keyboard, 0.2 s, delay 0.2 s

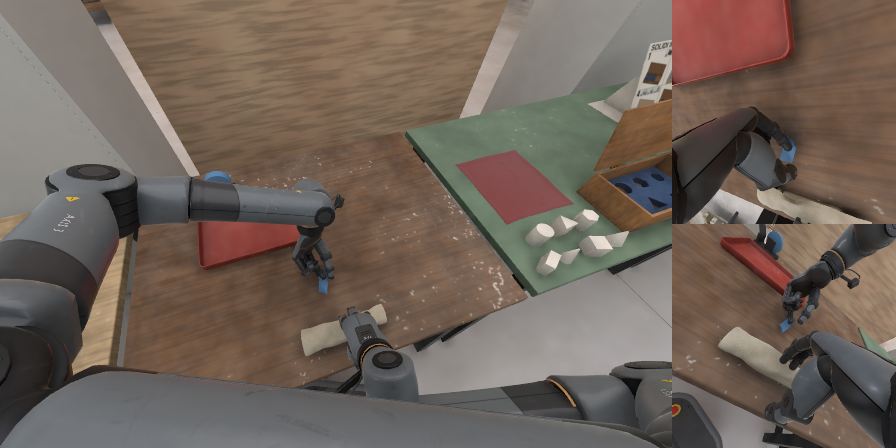R 39 635 128, 1 100 -2, -24 3 97, 63, tips 16 7 123, 27 87 124, 6 88 124, -13 41 67. L -30 643 295, 46 60 -66, 68 -71 -17, 10, tips 17 -28 124, 25 -65 126, 6 -44 75, -13 -40 66. Base. Head 6 54. Camera 682, 0 81 58, 100 0 0

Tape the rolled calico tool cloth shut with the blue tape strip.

R> a1 f4 s2 x1 L> index 0 0 -1
